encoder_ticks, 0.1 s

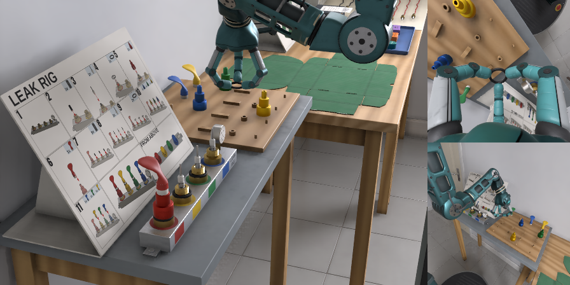R joints 14 1 112 -39 -98 -116, 370 -141 112, 0 0 -100, -3 100 0, 28, tips 0 -23 136, 19 11 136, -19 11 137. Torso joints 842. Base. Camera 262 1167 605, 11 -90 -43, -99 -12 0
2203,2060,3319,1604,934,727,28,0,-23,136,19,11,136,-19,11,137,842,0,0,2048

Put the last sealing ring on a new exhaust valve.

2169,2038,3348,1627,960,676,13,0,-21,135,17,9,135,-15,8,134,842,0,0,2048
